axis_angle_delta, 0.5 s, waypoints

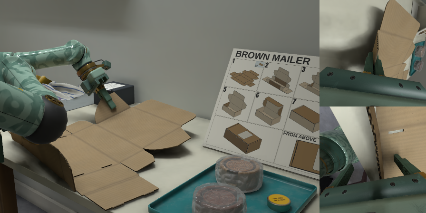R 346 104 796, -2 0 -100, 97 24 -2, 109. L 648 240 845, 37 -49 -78, 3 -84 54, 2. Base. Camera 220 -890 1196, 46 84 -28, 88 -47 0

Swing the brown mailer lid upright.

right position: -0.1 -0.1 -0.7; rotation: -0.28 0.96 0.05 2.0; gripper: 11.0
left position: -2.4 -0.3 3.9; rotation: -0.22 -0.96 -0.14 13.6; gripper: 0.0
base: 0.0 0.0 0.0
